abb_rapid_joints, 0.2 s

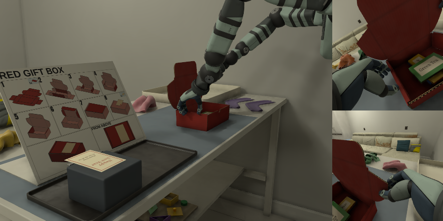R joints 97 41 42 87 -8 -1 -16, 600 -142 920, 1 74 -67, 99 -8 -7, 5, tips 13 29 105, 18 46 106, 4 47 106, -10 46 103. L joints 106 21 17 95 -11 15 -20, 549 128 854, -5 -37 -93, -99 11 1, 40, tips 13 -16 104, 18 -69 105, 4 -68 105, -10 -68 102. Torso joints 785. Base. Camera 189 1193 1123, 39 -89 -23, -91 -41 1
T_ROB_R: MoveAbsJ [97.1,41.3,41.6,86.5,-8.1,-1.0,-16.3], vmax, fine, tool0;
T_ROB_R: g_MoveTo 5.0;
T_ROB_R: Set_thumb [12.7,28.8,104.9];
T_ROB_R: Set_index [18.2,45.9,106.0];
T_ROB_R: Set_middle [3.7,46.9,106.0];
T_ROB_R: Set_ring [-10.2,46.1,102.7];
T_ROB_L: MoveAbsJ [106.4,20.6,17.3,95.1,-10.7,15.3,-19.8], vmax, fine, tool0;
T_ROB_L: g_MoveTo 40.0;
T_ROB_L: Set_thumb [12.5,-15.9,103.9];
T_ROB_L: Set_index [17.5,-69.3,105.3];
T_ROB_L: Set_middle [3.5,-67.6,105.4];
T_ROB_L: Set_ring [-10.5,-67.9,102.2];
Set_torso [785.2];
Set_base [0.0,0.0,0.0];

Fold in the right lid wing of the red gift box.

T_ROB_R: MoveAbsJ [97.3,41.4,41.7,86.8,-7.9,-0.5,-16.0], vmax, fine, tool0;
T_ROB_R: g_MoveTo 0.0;
T_ROB_R: Set_thumb [13.3,34.7,102.9];
T_ROB_R: Set_index [17.1,40.7,104.9];
T_ROB_R: Set_middle [3.7,43.9,104.5];
T_ROB_R: Set_ring [-10.2,41.1,102.1];
T_ROB_L: MoveAbsJ [105.5,20.0,17.2,94.8,-10.1,14.5,-19.6], vmax, fine, tool0;
T_ROB_L: g_MoveTo 24.1;
T_ROB_L: Set_thumb [13.5,-15.8,104.4];
T_ROB_L: Set_index [16.6,-54.6,104.3];
T_ROB_L: Set_middle [3.6,-67.2,105.4];
T_ROB_L: Set_ring [-10.4,-67.8,102.2];
Set_base [0.0,0.2,0.0];
